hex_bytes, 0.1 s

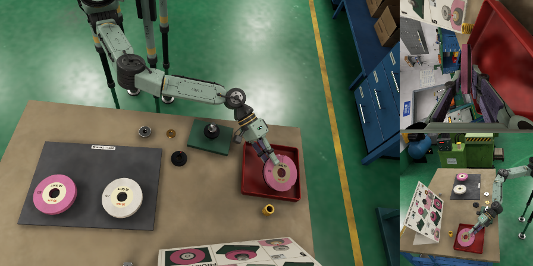R 308 873 395, 56 41 -72, -25 91 32, 20. Camera 951, 6 87 49, 100 -7 0

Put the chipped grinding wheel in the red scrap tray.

7FC82281E800800800FFF
